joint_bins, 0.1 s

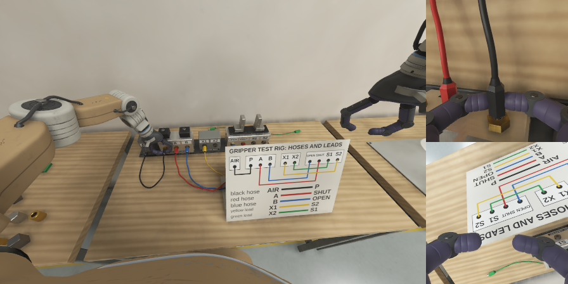R joints 142 25 -137 84 -76 47 55, 422 -322 1202, 0 0 -100, 18 98 0, 29, tips 0 -23 130, 0 23 131. L joints 82 32 -104 49 -62 22 34, 497 313 899, 5 -31 -95, -21 93 -31, 9, tips 0 13 129, 0 -12 129. Torso joints 585. Base. Camera 96 13 1455, 67 11 -73, 15 -99 0

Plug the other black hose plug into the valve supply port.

127 127 128 127 128 128 127 60 128 128 128 128 128 128 128 123 124 118 128 134 125 0 128 128 128 128 128 128 128 128 128 128
